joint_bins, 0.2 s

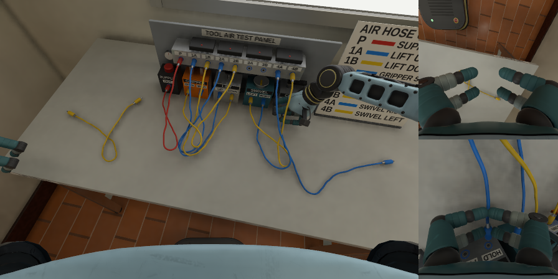R joints 77 50 -103 76 106 -52 -61, 543 -249 35, 10 35 -93, 18 91 36, 0, tips 19 -7 108, 19 7 107, -19 11 107, -19 -12 108. L joints 93 111 -94 126 89 -90 -75, 304 452 191, 0 0 -100, 0 100 0, 28, tips 19 22 109, 19 -22 109, -19 -22 109, -19 22 109. Torso joints 750. Base. Head 0 60. Camera 121 1 614, 50 0 -86, 0 -100 0

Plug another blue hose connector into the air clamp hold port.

134 148 130 142 130 120 122 1 128 128 128 128 128 128 128 128 128 128 128 128 128 128 128 128 128 128 128 66 128 128 128 128 128 128 128 128 128 128 128 128 128 128 128 128 128 128
